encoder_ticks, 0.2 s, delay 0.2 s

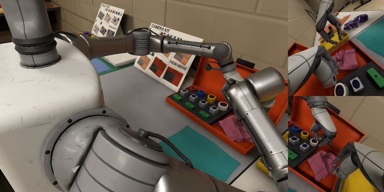R joints 48 41 -44 117 38 -87 60, 656 -122 111, -2 9 -100, 99 14 0, 2, tips 16 37 132, 18 64 133, 7 47 79, -11 43 70. L joints 75 32 -66 78 98 -59 -32, 710 -15 81, 0 0 -100, -9 100 0, 0, tips 22 -48 87, 19 -52 135, 6 -47 80, -11 -43 72. Torso joints 622. Base. Camera 32 -382 585, 45 70 -56, 84 -54 0
2599,2512,1545,3376,2481,1054,2730,2,16,37,132,18,64,133,7,47,79,-11,43,70,2901,2414,1301,2934,3166,1382,1687,0,22,-48,87,19,-52,135,6,-47,80,-11,-43,72,622,0,0,2048

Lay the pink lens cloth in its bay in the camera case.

2558,2510,1589,3295,2511,1178,2690,9,16,32,134,16,70,135,7,47,80,-11,43,72,2901,2415,1301,2934,3167,1381,1687,0,23,-47,87,18,-52,135,6,-47,80,-11,-43,72,622,0,0,2048
